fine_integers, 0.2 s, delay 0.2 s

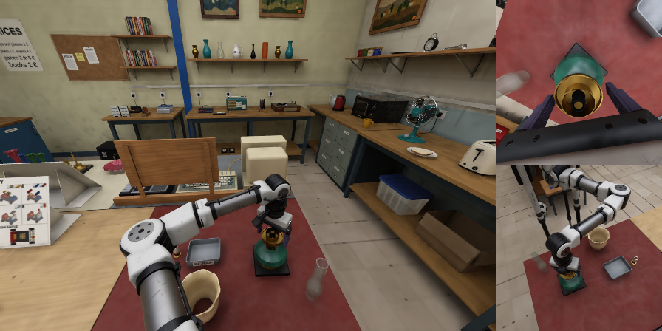R 692 -147 959, 0 0 -100, 65 76 0, 96. Base. Camera 260 -10 1504, 87 -10 -49, -11 -99 0
69173,-14682,95859,10828,29471,16,9567,0,0,0

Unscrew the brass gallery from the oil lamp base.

68959,-14700,94965,10821,29456,22,9501,-1,-1,0
